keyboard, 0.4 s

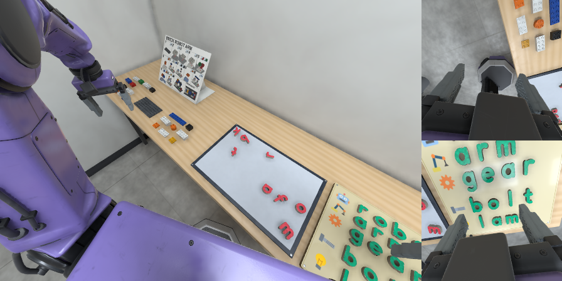R 516 456 -53, 0 100 0, 73 0 -68, 94. L -337 335 382, 0 100 0, 96 0 29, 94. Base. Camera 603, 0 81 59, 100 0 0

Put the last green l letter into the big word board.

esc
